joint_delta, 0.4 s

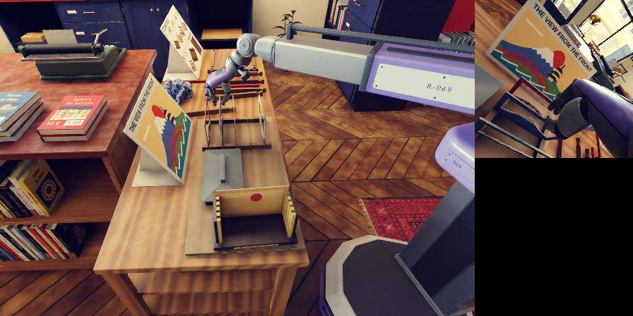R joints 50 88 226 19 -54 -42, 623 -578 165, -3 -10 -99, 96 -28 0, 14, tips 15 33 122, 21 62 123, 4 62 123, -12 62 119, -28 64 108. Torso joints 682. Base. Camera 781 266 680, -19 -71 -68, -96 27 -1

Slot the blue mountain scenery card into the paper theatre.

R501493499502507497501t500500500i500499500m500499500l500499500 B500500500
